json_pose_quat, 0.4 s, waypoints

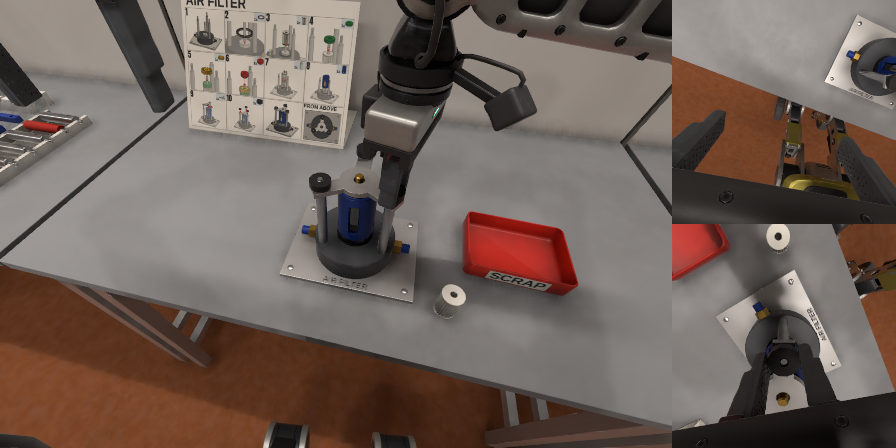R 382 -43 181, -2 0 -100, -91 41 1, 29. L 331 229 315, 0 0 -100, 0 -100 0, 110. Base. Head 5 50. Camera 117 7 423, 64 6 -77, 9 -100 0
{"right": {"position": [0.382, -0.043, 0.181], "rotation": [0.008, 0.542, -0.840, -0.003], "gripper": 0.029}, "left": {"position": [0.331, 0.229, 0.315], "rotation": [0.001, 1.000, 0.000, 0.000], "gripper": 0.110}, "base": [0.000, 0.000, 0.000], "head": [0.086, 0.873]}

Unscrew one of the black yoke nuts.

{"right": {"position": [0.382, -0.042, 0.180], "rotation": [0.012, 0.781, -0.624, -0.003], "gripper": 0.026}, "head": [0.086, 0.871]}
